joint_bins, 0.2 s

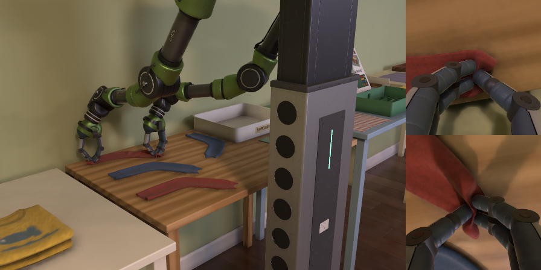R joints -28 21 61 37 -64 111, 530 90 19, 0 0 -100, -6 -100 0, 0, tips 0 -10 146, 12 7 147, -12 7 147. L joints 2 28 50 -41 -69 -97, 641 305 19, 0 0 -100, 30 95 0, 0, tips 0 8 146, 12 -5 148, -12 -6 148. Torso joints 699. Base. Camera -759 980 589, 71 -63 -31, -67 -75 -1

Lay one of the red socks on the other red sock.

128 123 152 123 113 141 1 128 128 128 128 126 128 128 130 128 128 121 157 132 112 114 0 128 123 126 128 129 126 128 129 126 128 128 128 128
